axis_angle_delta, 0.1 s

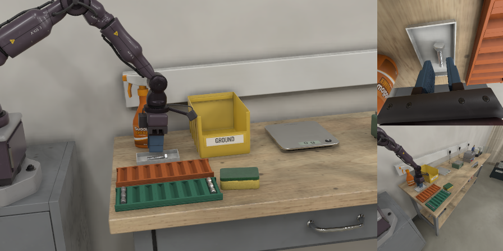R 426 84 45, -11 -1 -99, 7 -100 0, 24. Camera 397 -1307 547, 9 95 -31, 99 -11 -7

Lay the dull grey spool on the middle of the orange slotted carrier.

position: -1.0 -3.0 2.8; rotation: -0.09 -0.79 -0.60 0.8
